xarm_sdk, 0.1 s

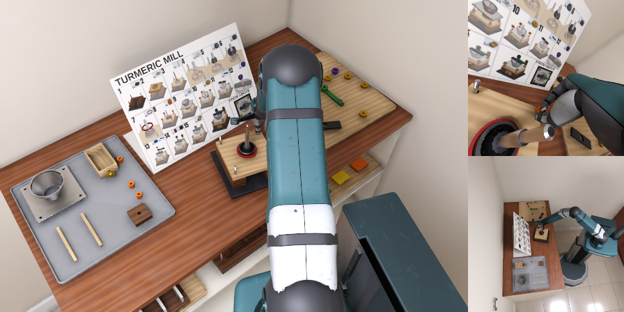R -87 -621 91, 0 -1 -100, -25 -97 1, 3, tips 15 34 124, 16 59 125, 7 45 63. Base. Camera 205 178 1029, -16 -60 -78, -96 28 -1
arm.set_servo_cartesian([-87.4, -621.0, 90.5, 179.4, 0.1, -14.6])
arm.set_gripper_position(28)
arm.move_thumb(15.2, 33.6, 124.4)
arm.move_index(15.8, 58.6, 125.0)
arm.move_middle(6.7, 45.0, 62.6)
base.move(0.0, 0.0, 0.0)

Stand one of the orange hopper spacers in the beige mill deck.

arm.set_servo_cartesian([-87.4, -621.1, 86.3, 179.4, 0.2, -14.7])
arm.set_gripper_position(5)
arm.move_thumb(15.6, 42.2, 122.1)
arm.move_index(16.7, 50.5, 122.3)
arm.move_middle(6.7, 45.0, 62.4)
